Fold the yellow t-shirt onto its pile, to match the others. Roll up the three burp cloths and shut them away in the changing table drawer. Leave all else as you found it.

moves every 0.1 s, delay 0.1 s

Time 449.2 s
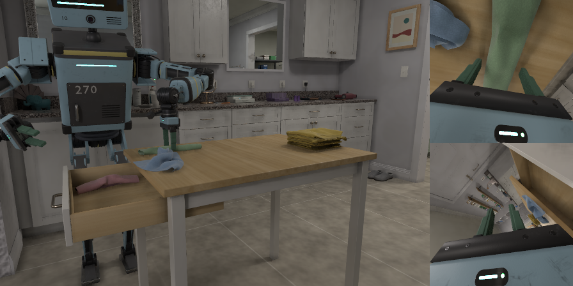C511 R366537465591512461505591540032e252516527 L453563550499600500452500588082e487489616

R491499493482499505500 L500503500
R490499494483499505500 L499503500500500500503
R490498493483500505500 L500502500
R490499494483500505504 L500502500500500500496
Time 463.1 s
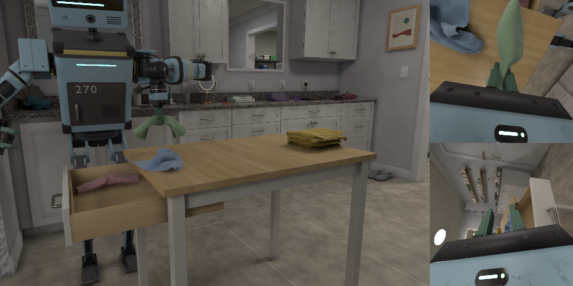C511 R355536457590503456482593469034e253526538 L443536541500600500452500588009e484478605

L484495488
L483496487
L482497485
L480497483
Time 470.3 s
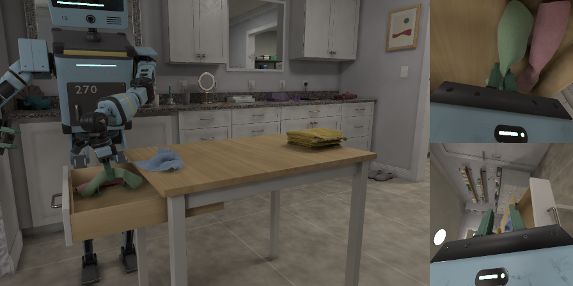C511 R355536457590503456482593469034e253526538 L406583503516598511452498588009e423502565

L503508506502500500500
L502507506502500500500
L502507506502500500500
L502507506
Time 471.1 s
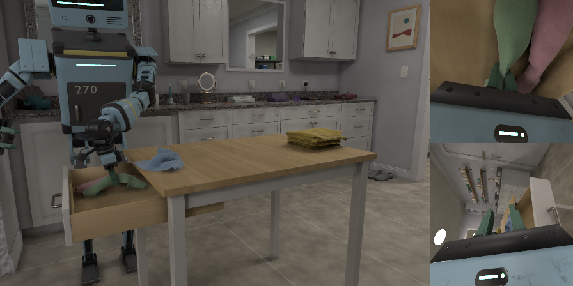C511 R355536457590503456482593469034e253526538 L408589507513598515453493588009e424506567

L500506504500500502500
L501506504500500503500
L501505503e504500500
L500504502501500502500e502499500
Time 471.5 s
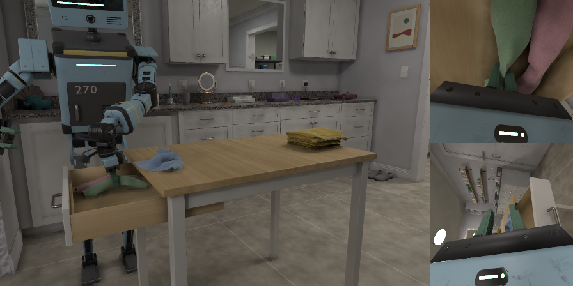C511 R355536457590503456482593469034e253526538 L408592509509598515453491588009e427507568

L500502501e501501500
L500502501500499501500e502501501
hold
L500500501500500500500
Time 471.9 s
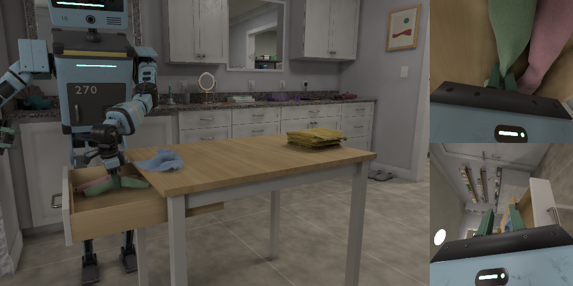C511 R355536457590502456482593469034e253526537 L408593510507599516452490587009e427507568

L500500501
hold
hold
hold
L500500500500500500508
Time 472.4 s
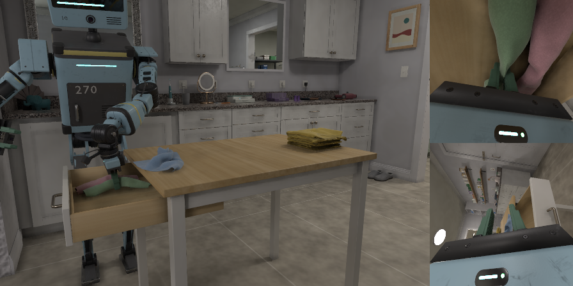C511 R355536457590503456482593469034e253526537 L408593510507598516453490587009e427507568

L500501500499500500525
hold
L500500500499500499518
hold
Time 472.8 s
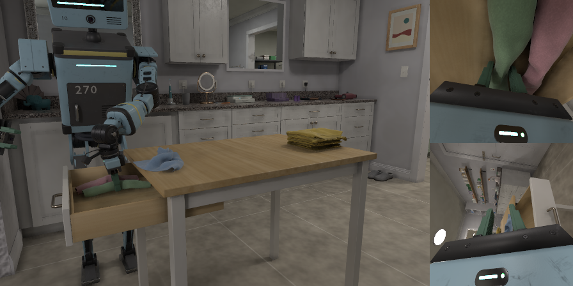C511 R355536457590503456482593469034e253526537 L408593510508599514453491588045e428507568

L500499500499500499511
L500499500
L500498499499500500500
L499496499
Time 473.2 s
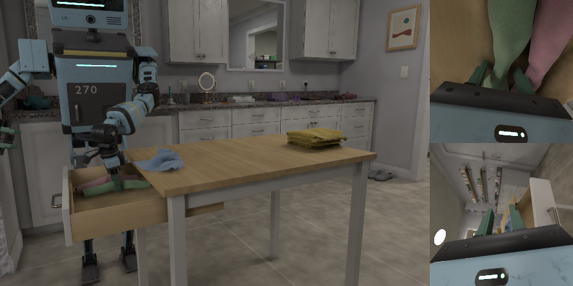C511 R355536457590503456482593469034e253526537 L408593510509599513452493588056e429507568

L499493499498500500500
L499490499
L499488499499500501504
L498486499499500501500
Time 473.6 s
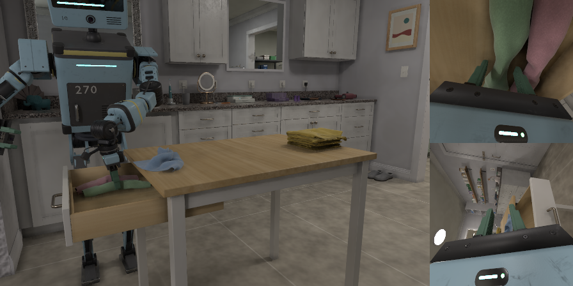C511 R355536457590502456482593469034e253526537 L407588509508599511452494588060e433505568

L499485499498500500500
L499483499498500500497
L499483499499500501496
L500482499499500502507
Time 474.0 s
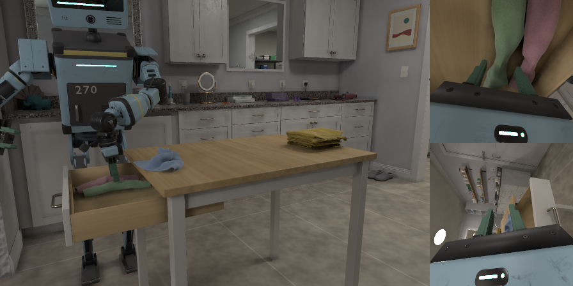C511 R355536457590502456482593469034e253526537 L407581509508599508453496588056e438501568

L500480500498500502500
L500478501e514486501
L500477501499500502497e512485500
L501475500498500502500
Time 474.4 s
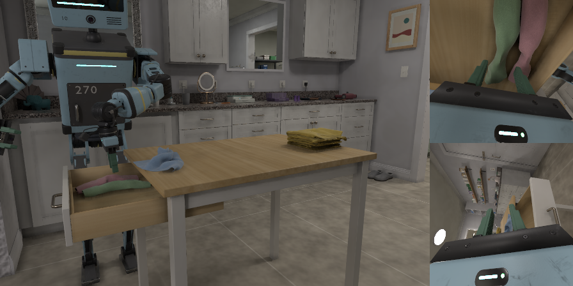C511 R355536457590502456482593469034e253526537 L407572509505600506453497588057e443496569

L502475500498500502496
L502476502498500502500
L502476502498500502500
L502477501
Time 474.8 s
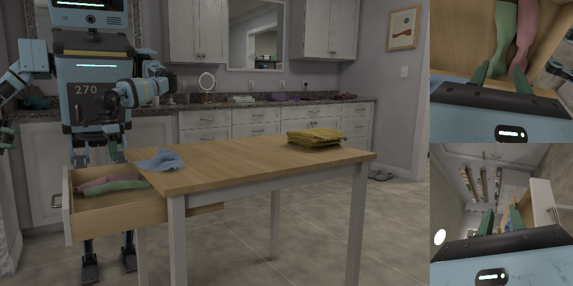C511 R355536457590502456482593469034e253526538 L408561509502600502453499588053e450491571

L501480501499500502497
L500484500
L501489500499500501500
L501494500
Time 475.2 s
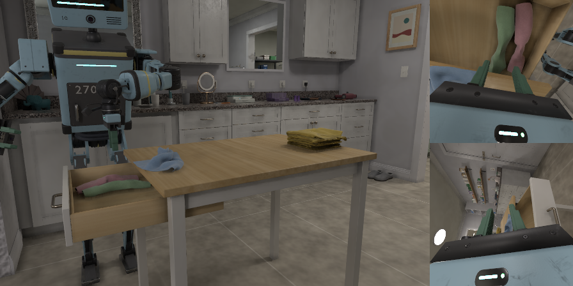C511 R355536457590502456482593469034e253526538 L408554510500600500453500588050e452488572

hold
hold
L501496499497504502500
L503492497495509503500e511494506
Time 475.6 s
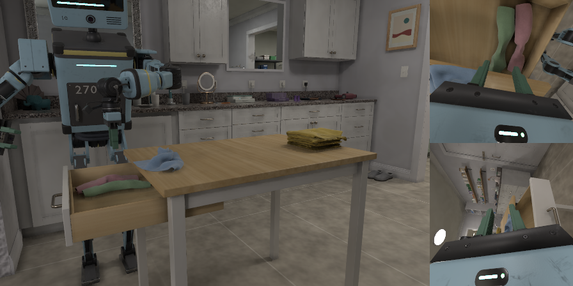C511 R355536457590502456482593469034e253526538 L408553510499600499455501589050e454488572

L505492497494511503500e512494507
L504493497494511503500e512497508
L504494497494510503500e512499508
L505494496493511502503
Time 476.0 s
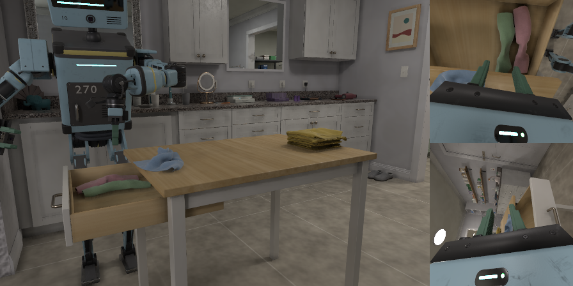C511 R355536457590503456482593469034e253526538 L410549508494599490470508595050e459486576

L505494497493511502500
L505494497493511502496
L506495497493511501500
L506495497492511501500
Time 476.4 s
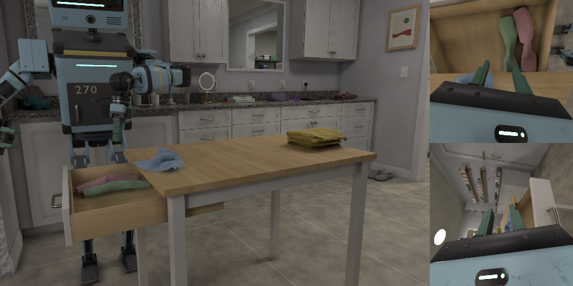C511 R355536457590502456482593469034e253526537 L413547507489597480486518597049e464486580

L505495497491511501500
L506494497491512500500
L507494497491513499500
L507495496491512499500
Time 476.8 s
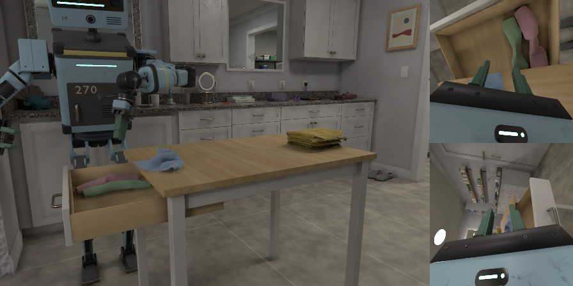C511 R355536457590502456482593469034e253526537 L416544505484594468506533594049e469486584

L508495497490512498503e511497511
L508494497490512497500
L508494497489513497495
L508494497489513497494
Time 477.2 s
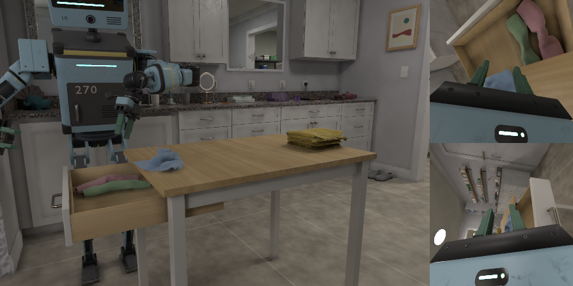C511 R355536457590502456482593469034e253526537 L419542504482589458523545586052e473485589

L509494497488513496500
L509494497488513495500
L510494498488512494500
L509494498488512493500
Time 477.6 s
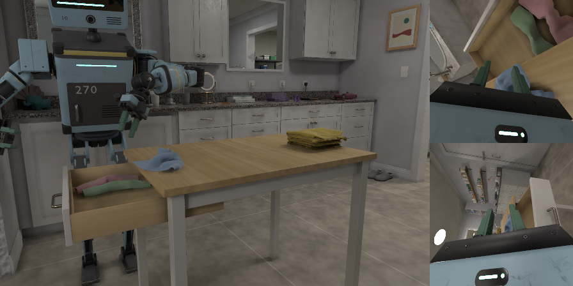C511 R355536457590502456482593469034e253526537 L423539503479582447542557571046e478486595

L509494499488512493500e509496512
L510494499488511493503
L510494499488511492500
R501499500 L509495499488511491495
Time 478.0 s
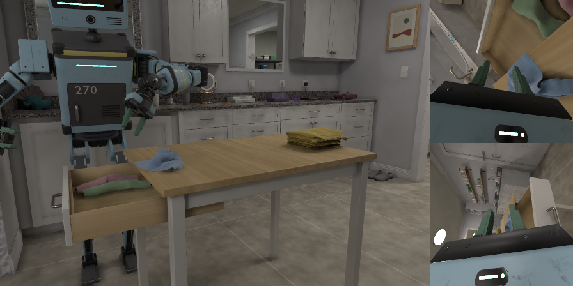C511 R355536457590503456482593469034e253527537 L427536502478574436560562551049e481485601

R502500501 L510494499488510491500
L510494500488510491500
R502501502 L510494500488510490500
R503501502500499501504 L510495500489509489500
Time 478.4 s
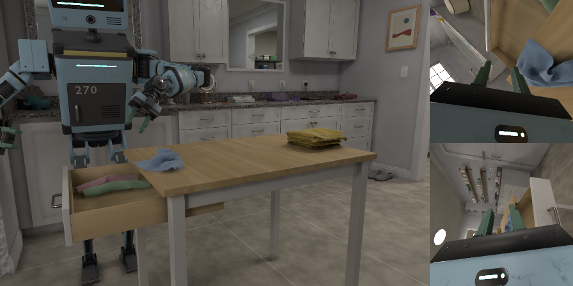C511 R355536458590503456482593469034e253527537 L431534502478565427576559529044e484485607

R504501503 L509495501489509489500
R504500502 L510494501489509489503
R505501504501500501497 L510494501488508488500e504498511
R505501504 L510493501488508488500e504499511
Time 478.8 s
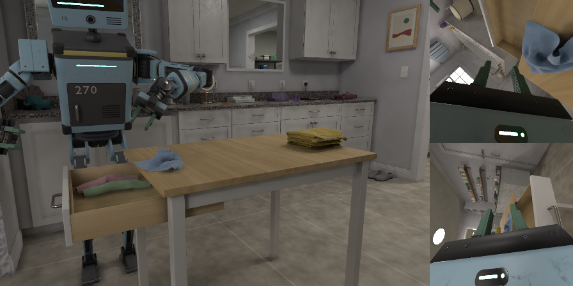C511 R357537459590504457481593470034e253526536 L435531503478556420588547509047e486485612

R505501504 L509494501489508488495
R506502504 L510496502489507488494
R506500504500500501500 L510493502489507487500
R507501505501499501500 L510494502489506487500
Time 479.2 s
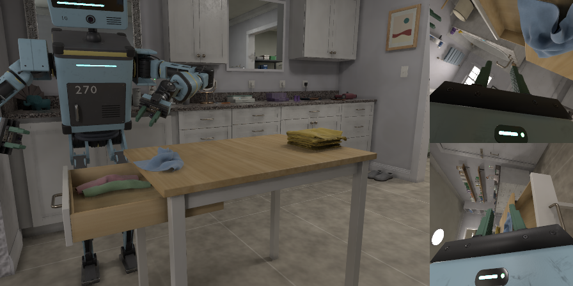C511 R360537461590505457480593470035e253525536 L440528504479545413596527490041e488487617

R507501505501499501500 L508494502489506487500
R507502505 L509494503489506487500
R508502506500500501500 L509493503490506486500
R508502506500500501504 L509494504490505486500
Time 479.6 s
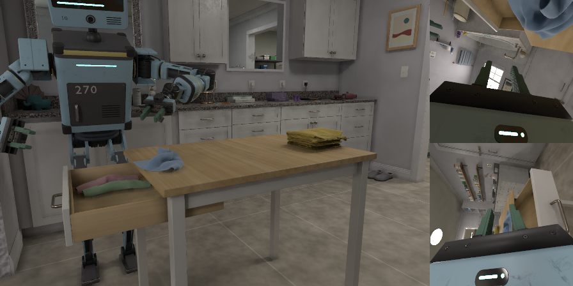C511 R363538464590507457479593471035e253524534 L443526505479536409598507480041e489489622

R508501506501499501500 L509494504489505486500
R508501506501499501500 L509495504490504487500
R505501504500500501497 L506497502494502492500
R501501501500500501500 L501499500498501497500
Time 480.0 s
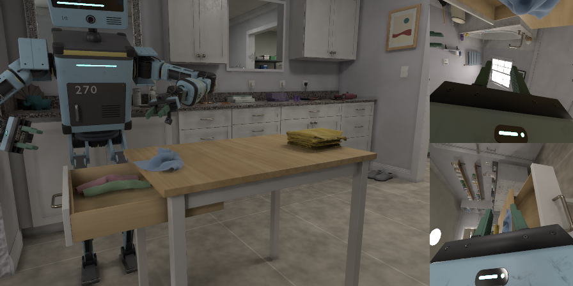C511 R366538466590508458478593471039e254523532 L447524506479528406596486475041e489492627

hold
L500500500
hold
hold
hold
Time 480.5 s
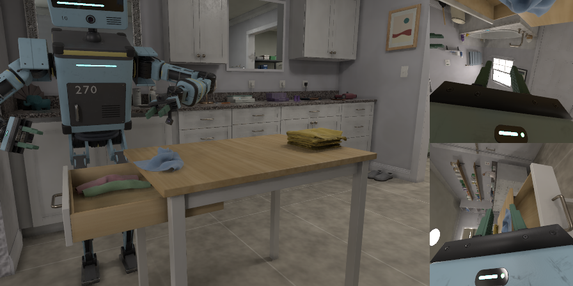C511 R366538466590509458478593471036e254522532 L447524506479528406596486474041e489492627

R504501503 L504498501496502494503
R508502505501500501500 L508495503491504488500
R510502507501499501500 L509495505490504485500
R509501506500499501504 L508495505490503485494
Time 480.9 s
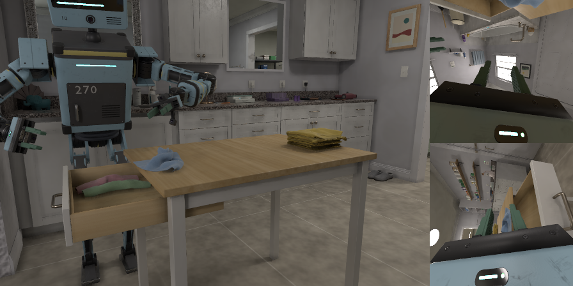C511 R369539468591510459477593472036e254521531 L450522508479522405591469473044e488495631

R509502507501499501500 L507494505490503485500
R509501506501500501500 L508494505490503485500
R509502507501500501497 L507494506490503485500
R509503507 L507495506490503485500
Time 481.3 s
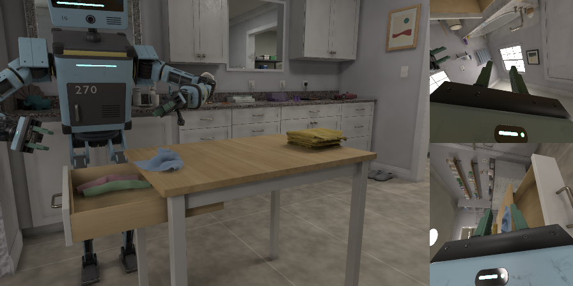C511 R373540471591512459476593473037e255520528 L453520510478513403580445475038e487501636

R509502507500499502500 L507495506490503485500
R510502507 L507495505490502485500
R510501506501500501500 L506495505490502485500
R510503507501499501500 L506495506491502485503
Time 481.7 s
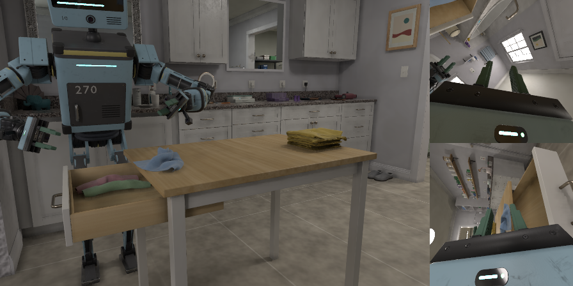C511 R377541474591514460474593473037e257518525 L456518512476504403563425482038e484508641

R509503507501499502500 L506495507491501484500
R509503507 L506495507490501484495
R509502507 L506495506490502485500
R510503507501499501504 L506495506490501485500e480528507
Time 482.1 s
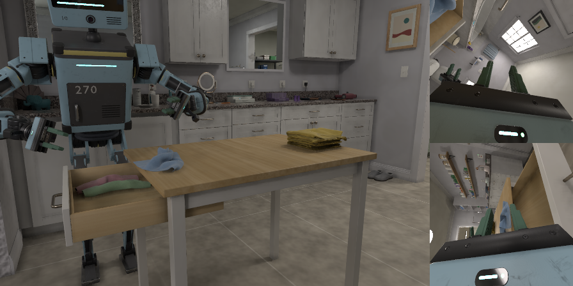C511 R381542477591516461473593474037e260517522 L458515515474496403543410492036e479517646

R510502507501499502500 L506495507490500485500
R510502507500500502497e507493491 L506497508490500485500
R510503507500500501500e507496492 L506496508490501484500
R510503507501499501500e507498494 L505495507490501484503
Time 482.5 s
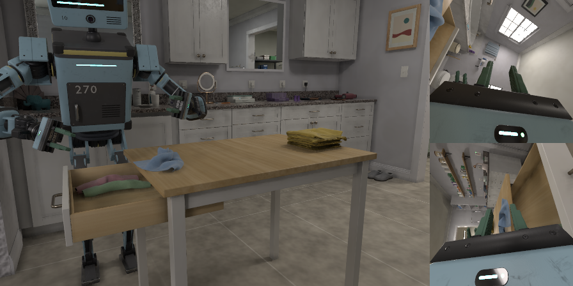C511 R385543480591518462471592474038e263514519 L461514519471489405520402506036e470528648

R509504507e507499495 L505495507490500485500
R509503506501500501500e508499495 L504496507490500485497
R510504507 L504497508490500485500
R511503507500499501500 L504496508490500485500
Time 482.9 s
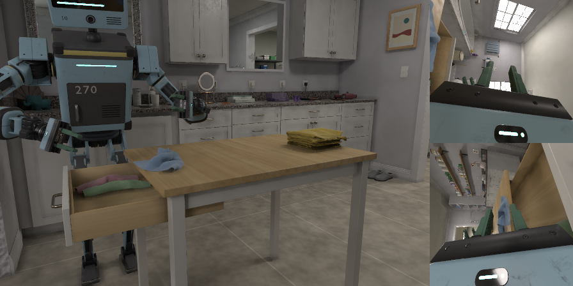C511 R390544483591520463470592475038e266515517 L463512522468482407496402520035e463535647

R511505507501499502500 L504497508490500485500
R511504507 L504496508490500484500
R512505508 L504496508490500484500
R513507509501499501500 L504497508490500485503
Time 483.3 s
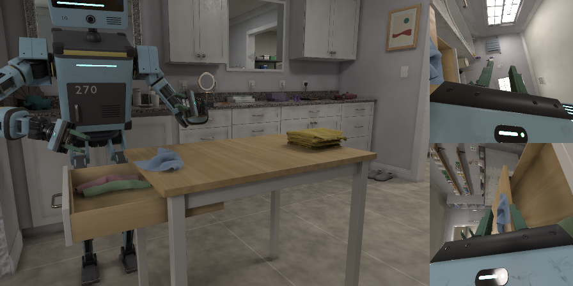C511 R394546486591521463469592476038e271515515 L465510526463477410473410534035e459539646

R514507510501499502500 L503497509490500485500
R514506508500500502504 L503497509490499486500
R515508510501499501500 L503497508489499486495
R516509510501499501500 L504498508489500485500
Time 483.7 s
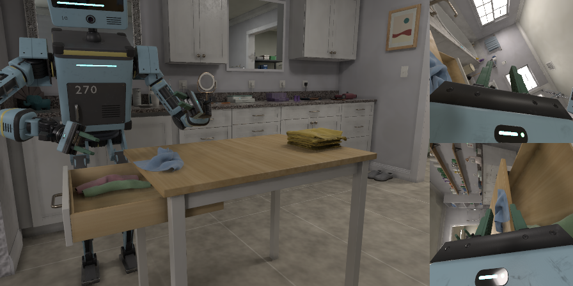C511 R401550490591524465467591477041e277517514 L466509530458472414454425547037e455541645

R516509511501499502500 L503497509490500485500
R516508510 L503497510490500486500
R516508510501500502500 L503498510489500486500
R516509511 L503498509489499486500
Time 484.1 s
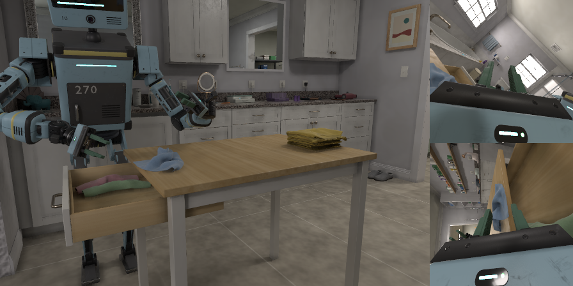C511 R408554495590527466465591478042e284519514 L468508534451469418439445557033e454542643

R516508509500500501503 L503498509489499486500
R514510510501499501500 L502498509489500487503
R513508508501499501500 L502498508490500488500
R512507508501499502500 L502498508490500488496
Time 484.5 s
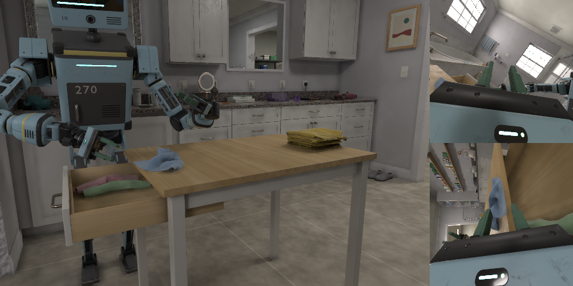C511 R414557499590528467464591478042e290522515 L469507538446467423429468563036e453542641

R511506507500500502503 L502498509490500487500
R510505506500500501496 L502498509490500488500
R508505506 L502498508490500489500
R506504504501500501500e507498499 L501498507490500490500
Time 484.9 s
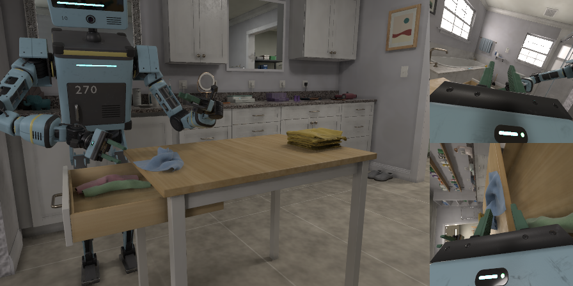C511 R419560502590530468462590478041e295523515 L469506542440466428426492566030e454542639

R503503502e505497498 L501499505494500493500
hold
L500500500
hold
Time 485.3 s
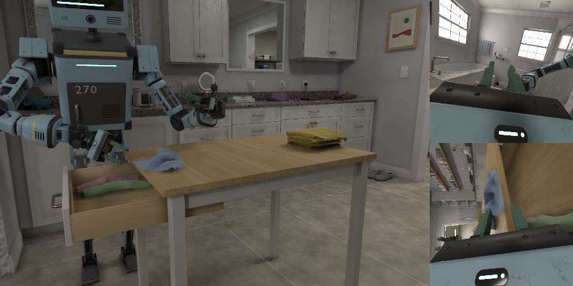C511 R420560503589531468461590479041e296522515 L470506543437466430425500566030e454542638

R501500500
R504503500
R508507499
R510510498
